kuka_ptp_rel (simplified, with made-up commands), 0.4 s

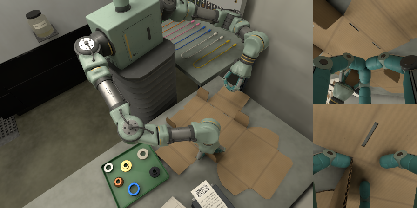R joints 70 18 -85 71 -129 90 116, 567 -63 4, 0 14 -99, 0 99 14, 48, tips 0 -32 133, 27 17 133, -28 16 133. L joints 54 51 -52 103 -120 102 83, 475 215 120, -2 -46 -89, 32 84 -44, 1, tips 0 10 133, 7 -3 134, -7 -4 133. Torso joints 365. Base. Camera 719 -405 869, -49 34 -80, 68 72 -12

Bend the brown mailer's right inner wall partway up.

R: PTP_REL {A1 -0.05, A2 -3.14, A3 -0.27, A4 -0.71, A5 -0.91, A6 0.27, A7 2.41}
R: GRIP(48.2)
L: PTP_REL {A1 2.47, A2 -1.57, A3 -3.07, A4 1.29, A5 -1.30, A6 -0.08, A7 -7.78}
L: GRIP(0.0)
L: SET_thumb({thumb_x 0.0, thumb_y -6.1, thumb_z -4.2})
L: SET_index({index_x -8.3, index_y 4.7, index_z -6.5})
L: SET_middle({middle_x 7.6, middle_y 5.0, middle_z -6.4})
